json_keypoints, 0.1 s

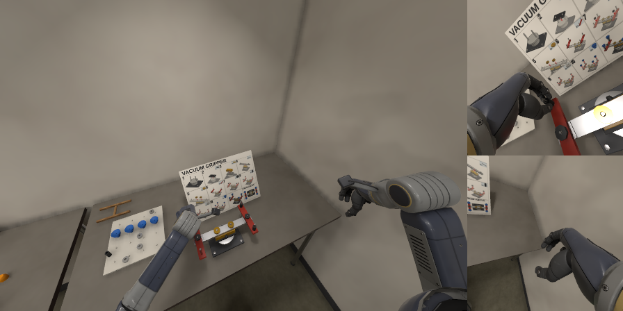R 393 -391 369, 0 0 -100, 92 -39 0, 44, tips 15 18 124, 24 76 125, 6 76 125, -10 40 66, -22 39 59. L 501 148 141, 6 1 -100, -94 -35 -6, 7, tips 15 -35 124, 24 -57 125, 7 -58 125, -10 -43 56, -22 -42 51. Base. Camera 119 -7 804, 79 -5 -61, -7 -100 0
{"right": {"points": [393.1, -391.2, 488.7, 363.9, -378.7, 368.7, 422.6, -403.5, 368.7], "thumb": [14.6, 17.6, 124.2], "index": [23.9, 76.4, 125.2], "middle": [6.3, 76.2, 125.4], "ring": [-9.8, 40.1, 65.9], "little": [-21.5, 38.8, 59.3]}, "left": {"points": [493.0, 146.2, 260.9, 487.8, 143.2, 140.3, 513.5, 152.7, 142.0], "thumb": [15.2, -35.1, 124.4], "index": [24.2, -56.9, 125.5], "middle": [6.6, -58.1, 124.7], "ring": [-10.0, -42.8, 56.1], "little": [-21.8, -41.9, 51.0]}, "base": [0.0, 0.0, 0.000]}

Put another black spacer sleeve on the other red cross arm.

{"right": {"points": [393.1, -391.0, 488.8, 363.6, -378.4, 368.7, 422.8, -403.4, 368.8], "thumb": [14.7, 17.6, 124.2], "index": [23.9, 76.4, 125.1], "middle": [6.3, 76.9, 124.9], "ring": [-9.9, 40.2, 65.9], "little": [-21.3, 38.7, 59.3]}, "left": {"points": [492.1, 146.2, 255.7, 490.6, 144.6, 135.3, 509.4, 151.5, 136.6], "thumb": [16.7, -45.5, 121.4], "index": [22.3, -52.7, 124.0], "middle": [6.3, -52.7, 122.3], "ring": [-10.2, -42.6, 56.2], "little": [-21.1, -41.0, 51.6]}}
